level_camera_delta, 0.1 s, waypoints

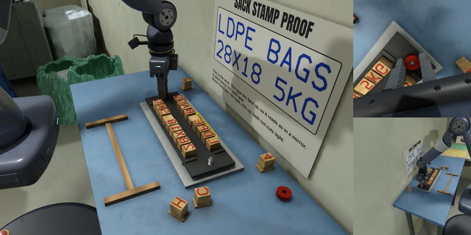R -43 411 701, 1 100 0, 12 0 99, 28. Camera 460, 0 59 81, 100 1 0

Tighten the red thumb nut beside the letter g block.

R500500500500533500487
